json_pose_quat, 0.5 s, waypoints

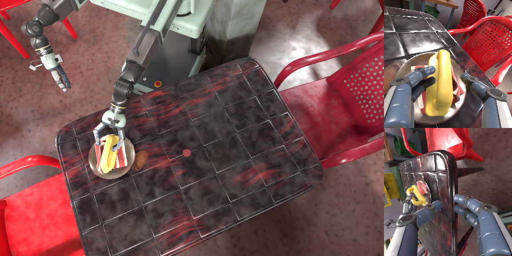R 637 -110 843, 45 48 -75, -51 -55 -66, 22, tips 0 -20 146, 12 19 147, -12 19 147. L 787 160 809, 83 -3 -56, 16 -94 30, 47, tips 0 33 146, 12 -32 147, -12 -32 147. Camera 939 591 1860, -31 -13 -94, -38 92 0
{"right": {"position": [0.637, -0.110, 0.843], "rotation": [0.327, -0.870, 0.344, -0.131], "gripper": 0.022, "thumb": [0.000, -0.020, 0.146], "index": [0.012, 0.019, 0.147], "middle": [-0.012, 0.019, 0.147]}, "left": {"position": [0.787, 0.160, 0.809], "rotation": [0.094, 0.870, 0.142, 0.462], "gripper": 0.047, "thumb": [0.000, 0.033, 0.146], "index": [0.012, -0.032, 0.147], "middle": [-0.012, -0.032, 0.147]}}

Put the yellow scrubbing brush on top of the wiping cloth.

{"right": {"gripper": 0.023, "index": [0.012, 0.020, 0.147], "middle": [-0.012, 0.020, 0.147]}, "left": {"position": [0.796, 0.161, 0.810], "rotation": [0.046, 0.921, 0.096, 0.374], "gripper": 0.048}}
